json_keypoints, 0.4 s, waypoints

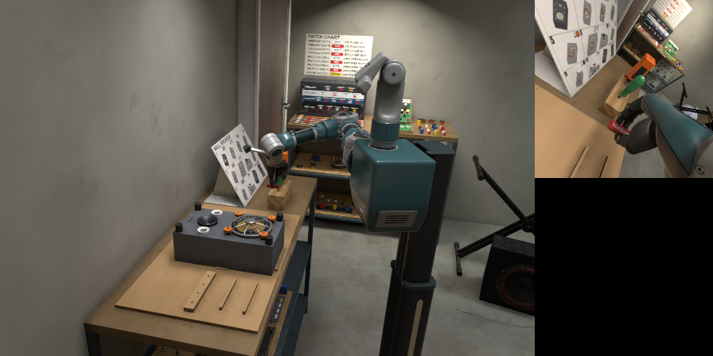R 294 -505 162, 0 -1 -100, -33 -95 1, 11, tips 15 33 124, 24 58 125, 7 58 125, -10 42 56, -22 42 51. Base. Camera 469 1100 836, -9 -92 -37, -100 8 2
{"arm": {"points": [293.5, -504.0, 282.1, 298.6, -490.4, 162.0, 288.7, -519.3, 162.2], "thumb": [15.0, 32.9, 124.4], "index": [24.4, 58.5, 125.5], "middle": [7.0, 58.4, 125.5], "ring": [-10.5, 42.3, 55.8], "little": [-22.1, 41.8, 50.6]}, "base": [0.0, 0.0, 0.000]}

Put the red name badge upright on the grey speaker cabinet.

{"arm": {"points": [359.5, -452.9, 324.3, 359.6, -445.4, 204.1, 361.0, -465.4, 204.5], "thumb": [18.0, 52.9, 117.4], "index": [21.4, 48.5, 121.5], "middle": [6.0, 47.4, 119.5], "ring": [-10.7, 42.5, 55.6], "little": [-21.4, 41.0, 51.3]}, "base": [0.0, 0.1, 0.000]}
